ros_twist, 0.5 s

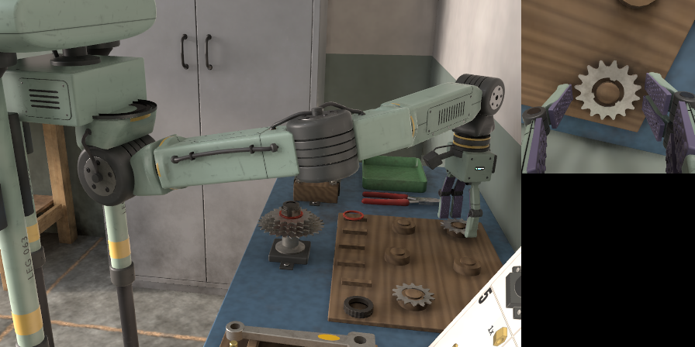R 794 272 28, 0 0 -100, -43 90 0, 76. Base. Camera 733 -738 459, -31 89 -34, 95 32 0

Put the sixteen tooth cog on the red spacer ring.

twist: {linear: {x: 0.000, y: 0.000, z: 0.000}, angular: {x: 0.00, y: 0.00, z: 0.00}}
gripper: {position: 0.056}
cmd_vel: {linear: {x: 0.000, y: 0.000}, angular: {z: 0.000}}
